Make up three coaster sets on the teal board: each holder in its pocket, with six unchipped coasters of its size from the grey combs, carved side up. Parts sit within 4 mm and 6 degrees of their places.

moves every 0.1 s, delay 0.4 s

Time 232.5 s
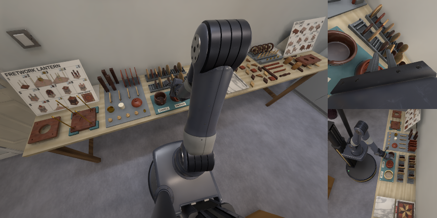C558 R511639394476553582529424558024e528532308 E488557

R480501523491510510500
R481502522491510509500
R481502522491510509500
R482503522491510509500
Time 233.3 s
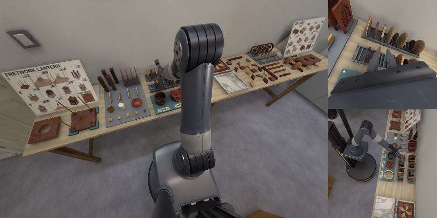C558 R495638414482567572564453561024e521537316 E488557

R483503519492511509500
R485504518491511509500
R487504517491511509500
R491506514491511509500
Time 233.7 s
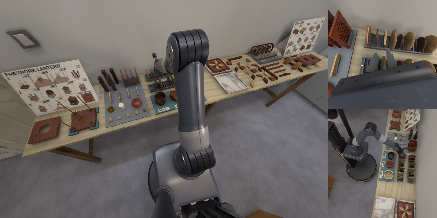C558 R486640424484575564580473553024e515544324 E488557

R494509510491511507500
R497512508493508505500
R498513506496504503500
R499508503
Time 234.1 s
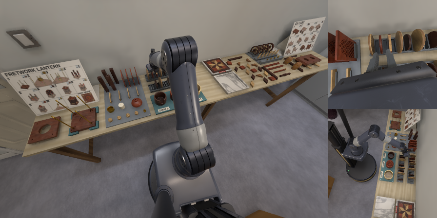C558 R480642433483581556591491541024e512551331 E488557

R500502500
hold
hold
hold
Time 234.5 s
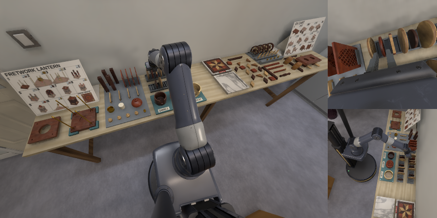C558 R478647436483585550595500532024e511557336 E488557

hold
hold
R501498499
hold
R501499499
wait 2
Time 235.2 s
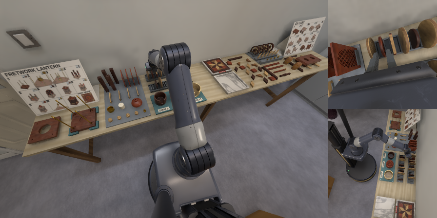C558 R478647436483585550595500532024e511557336 E488557

R500502501
R500505503
R499509505
R499510507
R498511507
R499511507
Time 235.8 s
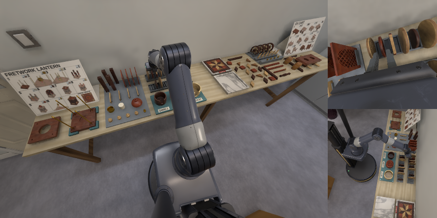C558 R478648437483585550595500532024e511558337 E488557

R499508505
R500506503
R500502501
hold
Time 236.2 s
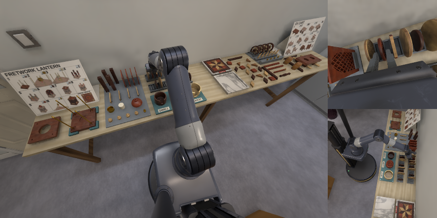C558 R477652439483585550595500532024e510562339 E488557

hold
R501499499500501500476
hold
R500499499
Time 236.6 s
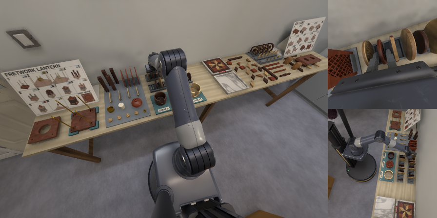C558 R477655441483585550595500532024e509564341 E488557

hold
hold
hold
hold
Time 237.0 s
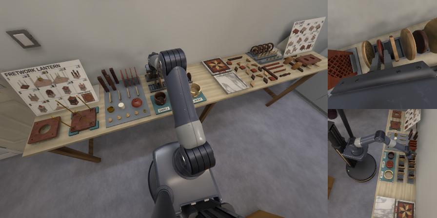C558 R477655441484585550595500531009e509564341 E488557

hold
R501483499
R501467498
R502457496501499500500
R503456494
R505461491504496498500
R507469489508492495500
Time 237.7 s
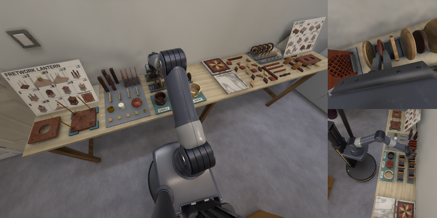C558 R477653441484585550595500531008e510563340 E488557

R510480486510490493500
R512488484510490492500
R514494482509489491500
R516497481509489490500
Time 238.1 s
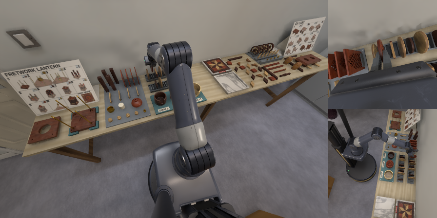C558 R478634438483583553593496535008e513551331 E488557

R517499480509489491500
R517499480509489491500
R517499480509490491500
R517499480509490490500
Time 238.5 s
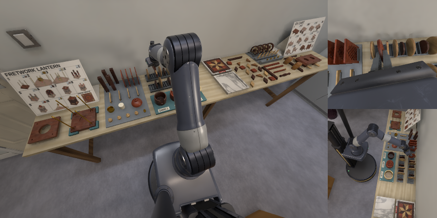C558 R483629431484576562585478548008e516543323 E488557

R517499480509489490500
R517499480509489490500
R518500479509490491500
R518501478509490491500
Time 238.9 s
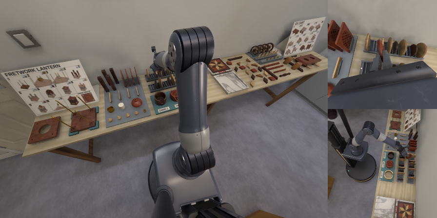C558 R490629423483569570572460557008e519537316 E488557

R519501478510490490500
R519502479510490489500
R520503478510491489500
R521504477510491490500
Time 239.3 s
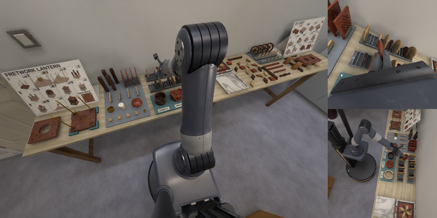C558 R496629415482563576557444560008e522534311 E488557

R521504476510491490500
R521504475510491489500
R522504474510492489500
R523504473510492489500
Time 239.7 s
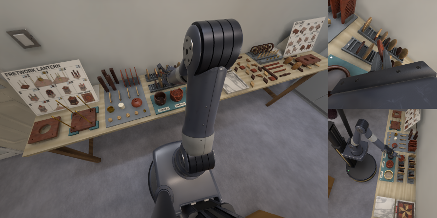C558 R506631404479553582535426557008e527531306 E488557

R524506473511493489500
R524510474511493489500
R521519480511493490500
R518527485510493491500
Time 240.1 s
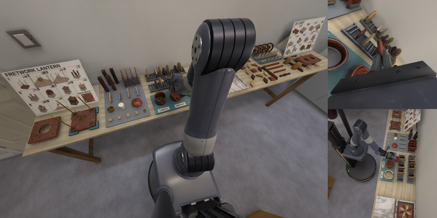C558 R515633393476544586515414548008e532531306 E488557

R512526491507495494500
R508520494504498497500
R504511497
hold
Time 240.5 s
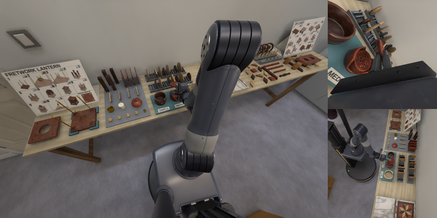C557 R524639383472534590496406534008e540538318 E488557

hold
hold
hold
R500500500500499500500
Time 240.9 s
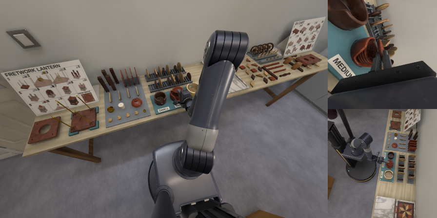C558 R527646381471530591490405529008e544544326 E488557

hold
hold
hold
R500501500
R500503500
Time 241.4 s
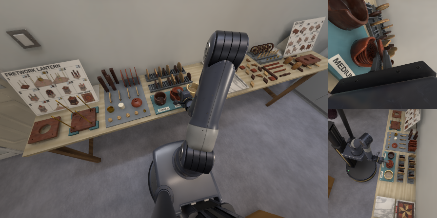C558 R527646381470531590490405529008e545544326 E488557

R499505500
R499505500
R500505500
R500505499
R500504499
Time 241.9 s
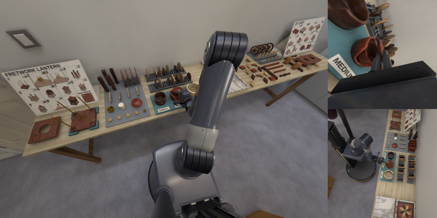C558 R527647381470531590490405529008e545545327 E488557

R500503500
R501503500
hold
R500501499
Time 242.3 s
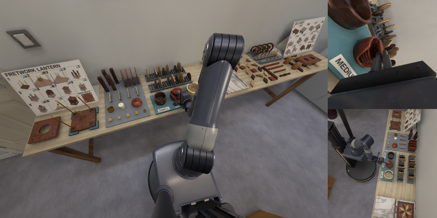C558 R527650381470531590490405529008e545548330 E488557

hold
hold
R500499500500500500515
R500499500500500500507
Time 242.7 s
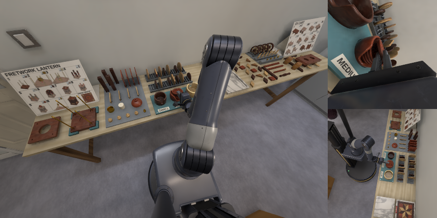C558 R527651381470531590490405529008e545548331 E488557

hold
hold
hold
hold
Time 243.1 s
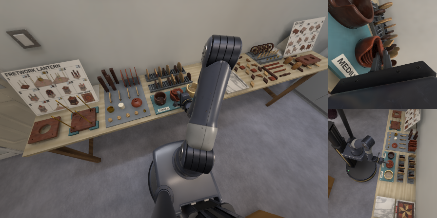C558 R527651381470531590490405529017e545549331 E488557

R502500493
R504500487
R506499483
R506499481
R506500483
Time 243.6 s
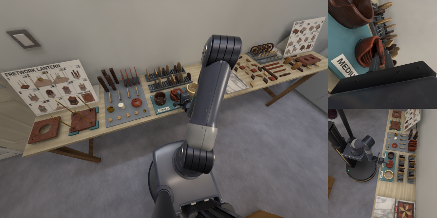C558 R527651380470531590490405529015e546549331 E488557

R504500488
R502500494
hold
hold
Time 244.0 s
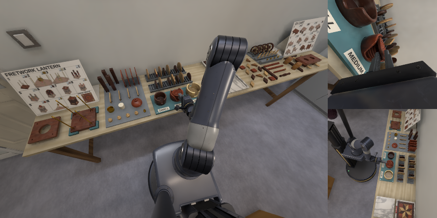C558 R530651373470531590490405529015e550549330 E488557

hold
R500491499499501501509
R500483499497502501500
R499480500493505503500
R496481503489508506500
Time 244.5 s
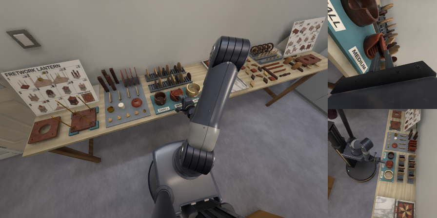C558 R530651372470531590490405529015e551550330 E488557

R490486510488508507500
R486491516488508508500
R484494518488508509500
R484495517489508510500
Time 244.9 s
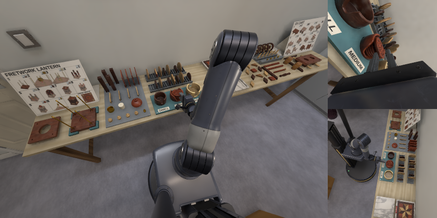C558 R530644372474536589496407537024e543537316 E488557

R484496516489509510500
R485496516489510510500
R487496514490510509500
R487496514490510509500
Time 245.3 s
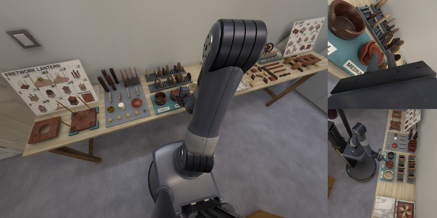C557 R523641379479549585513416552024e534530305 E488557

R487497513490510509500
R488497513491510509500
R488498514491510509500
R488499514491511509500
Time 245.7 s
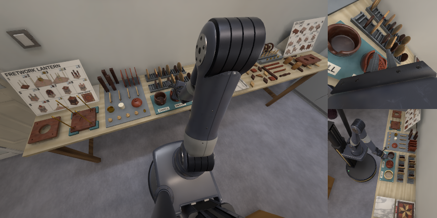C557 R517639386483559579533428561024e530529301 E488557

R488500513490511509500
R487500512490511509500
R488499513491511509500
R488499513491511508500
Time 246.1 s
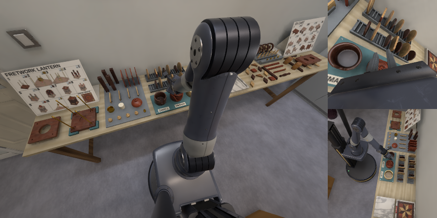C558 R511638392486568572552443564024e527529302 E488557

R488500512491512508500
R489500512491512509500
R489500512491511509500
R489499512491511508500
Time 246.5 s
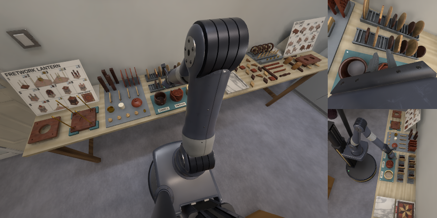C558 R507638397488575565567458561024e526531305 E488557

R490501511490511507500
R491502510490512508500
R494505509490512507500
R496508507490511506500
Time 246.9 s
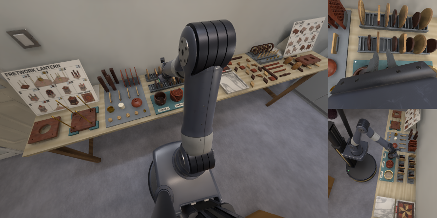C558 R502638403488582556582476552024e523533309 E488557

R498510506493508504500
R499510505496505503500
R500507503
hold
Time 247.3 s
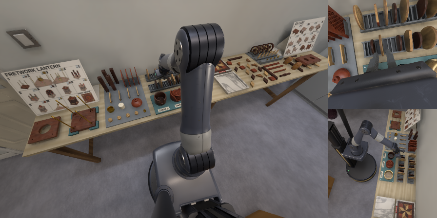C558 R497640408488589543593495537024e521538317 E488557

hold
hold
hold
R499504501
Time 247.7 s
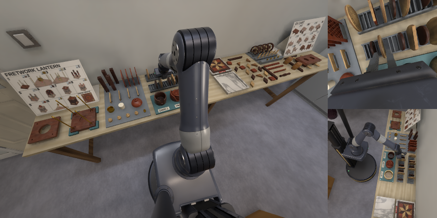C558 R497644410487591539595500531024e520540321 E488557

R498510503
R498514506
R498515507
R498513505
R499510503
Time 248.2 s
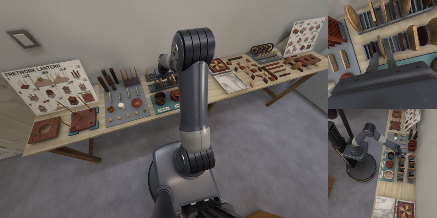C558 R496646410487591539595500531024e520541322 E488557

R500504501500500500500
hold
hold
hold
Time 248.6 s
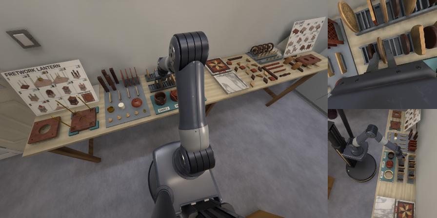C558 R495652413487591539595500531024e519545326 E488557

hold
hold
R501499499
hold
hold
R501499499500500500476
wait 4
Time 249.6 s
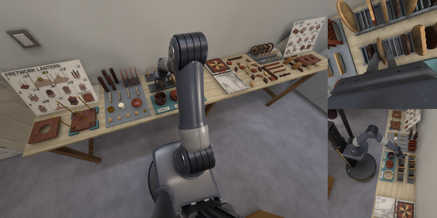C558 R495652413487591539595500531024e519545327 E488557

hold
hold
hold
R501488499
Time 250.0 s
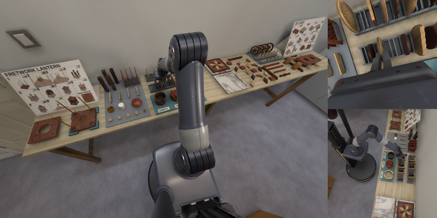C558 R495652413488591539595500531008e519545327 E488557

R501475499
R501463497
R502458495
R504460492503497498500
R506465491507493496500
R508476491509491493500
R511485493511490492500
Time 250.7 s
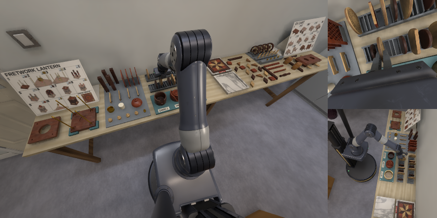C558 R496641412487591539595500531008e520540320 E488557

R514493494511490491500
R517497493510490490500
R519499493509489490500
R521498493510489490500
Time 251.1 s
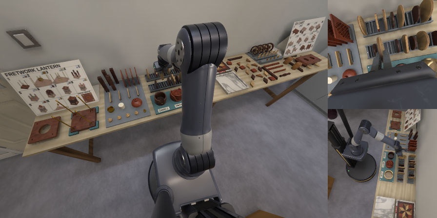C558 R498628409490588547591489541008e523533310 E488557

R521499493510490490500
R521499493509490489500
R522500494509489489500
R521499494509489490500
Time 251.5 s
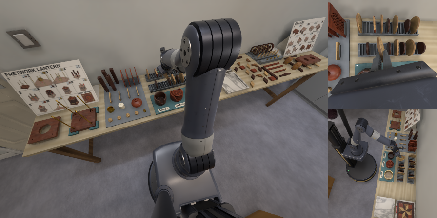C558 R504627407493582557582472550008e525531305 E488557

R522500493508489490500
R523500493508490489500
R525502493509490489500
R525503493508489489500
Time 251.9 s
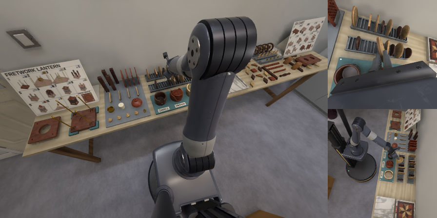C558 R515627404495573569564450558008e528529300 E488557

R526504492508489489500
R528505492508489489500
R529505493508489489500
R530505492508489490500
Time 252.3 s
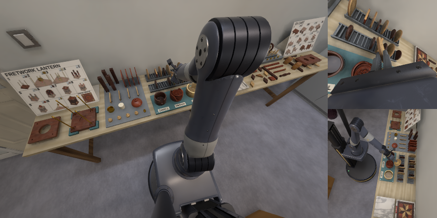C558 R524628401494564576545433559008e532528299 E488557

R531505492509489490500
R532506493510489490500
R532508493509489491500
R532511492509489492500
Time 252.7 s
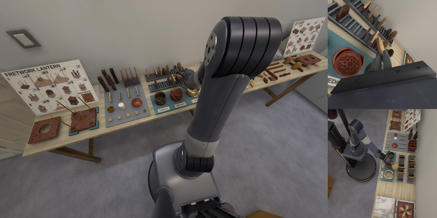C558 R535630398491557582525422557008e536528300 E488557

R528518492509487493500
R523523494509487495500
R518523495507491497500
R512517496503495499500
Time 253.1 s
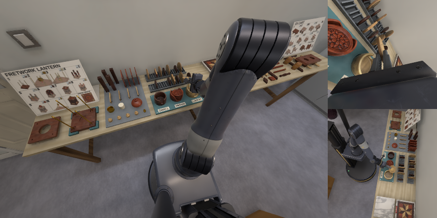C558 R548633395484547587504413548008e545531305 E488557

R505509498501498500500
hold
R500500499
R500499499
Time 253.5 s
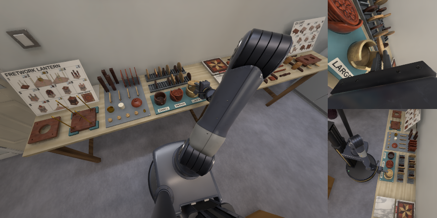C558 R559643391472538588489407536008e562542316 E488557

hold
R500502500
R501504500
R502505500500500499500
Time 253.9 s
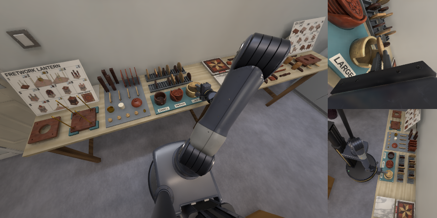C558 R560644391471537588489407535008e563542316 E488557

R501505500
R501505500
R500505500
R500505500
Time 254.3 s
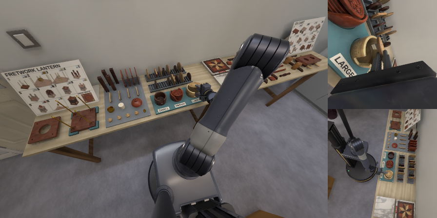C558 R560646391471537588488407536008e563543317 E488557

R500505499
R500505499
R499506499
R499506500
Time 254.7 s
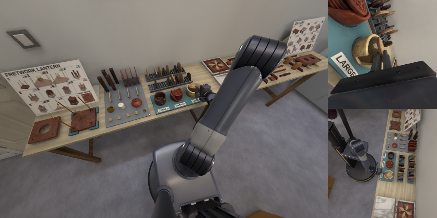C558 R561648392471538588488407536008e565545319 E488557

R500505500
R500505500
R500505499
R500505499
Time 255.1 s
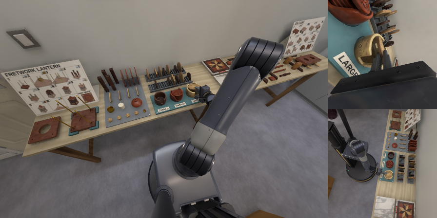C558 R560651391471538588488407536008e566547321 E488557

R500505499
R500505500
R500505500
R499505500
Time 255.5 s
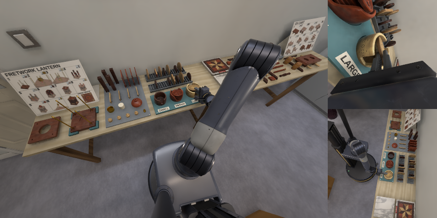C558 R561653391471538588488407536008e567549322 E488557

R500505499
R500505499
R500505499
R500505500
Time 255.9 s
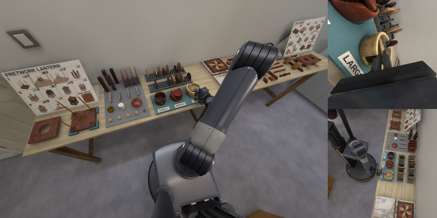C558 R560656392471538588488407536008e568551324 E488557

R500505500
R500504499
R500503499
R500502500
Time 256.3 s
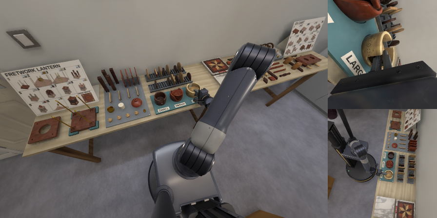C558 R561658392471538588488407536008e569553326 E488557

R500501500
hold
R500500499
hold
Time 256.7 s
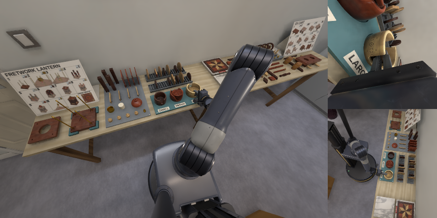C558 R561660392471538588488407536008e570555327 E488557

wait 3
R499500500
hold
hold
R500499499500500500514
R500499499500500500507
hold
